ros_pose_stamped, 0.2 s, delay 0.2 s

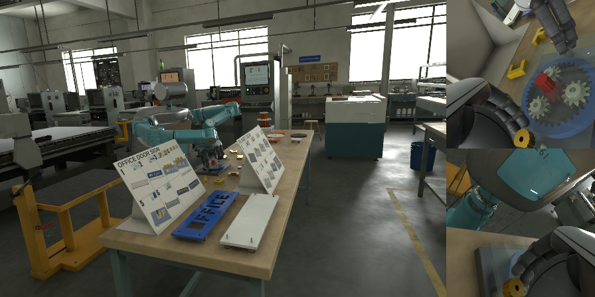R 489 -114 61, 0 11 -99, -82 57 7, 30, tips 15 24 124, 21 69 125, 4 69 125. L 452 47 62, 3 2 -100, -93 38 -1, 29, tips 15 -25 125, 21 -69 125, 4 -69 125. Base. Camera 1463 -1292 518, -57 79 -23, 82 57 -6
right_pose: {position: {x: 0.4888, y: -0.1143, z: 0.0615}, orientation: {x: -0.459, y: 0.887, z: 0.051, w: 0.024}}
right_gripper: {position: 0.0304}
right_thumb: {thumb_x: 0.0154, thumb_y: 0.0238, thumb_z: 0.1244}
right_index: {index_x: 0.0212, index_y: 0.0690, index_z: 0.1251}
right_middle: {middle_x: 0.0039, middle_y: 0.0694, middle_z: 0.1254}
left_pose: {position: {x: 0.4516, y: 0.0474, z: 0.0619}, orientation: {x: -0.557, y: 0.830, z: 0.003, w: 0.017}}
left_gripper: {position: 0.0287}
left_thumb: {thumb_x: 0.0149, thumb_y: -0.0255, thumb_z: 0.1245}
left_index: {index_x: 0.0206, index_y: -0.0694, index_z: 0.1254}
left_middle: {middle_x: 0.0041, middle_y: -0.0690, middle_z: 0.1251}
base: {forward: 0.0000, left: 0.0000, turn_left: 0.000}

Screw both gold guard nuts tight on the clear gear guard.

right_pose: {position: {x: 0.4897, y: -0.1141, z: 0.0613}, orientation: {x: -0.704, y: 0.709, z: 0.037, w: 0.037}}
right_gripper: {position: 0.0299}
right_thumb: {thumb_x: 0.0139, thumb_y: 0.0248, thumb_z: 0.1246}
right_index: {index_x: 0.0212, index_y: 0.0689, index_z: 0.1252}
right_middle: {middle_x: 0.0040, middle_y: 0.0700, middle_z: 0.1256}
left_pose: {position: {x: 0.4530, y: 0.0472, z: 0.0598}, orientation: {x: -0.782, y: 0.623, z: -0.002, w: 0.020}}
left_gripper: {position: 0.0304}
left_thumb: {thumb_x: 0.0149, thumb_y: -0.0241, thumb_z: 0.1243}
left_index: {index_x: 0.0216, index_y: -0.0706, index_z: 0.1254}
left_middle: {middle_x: 0.0040, middle_y: -0.0695, middle_z: 0.1254}
base: {forward: 0.0000, left: -0.0001, turn_left: 0.000}
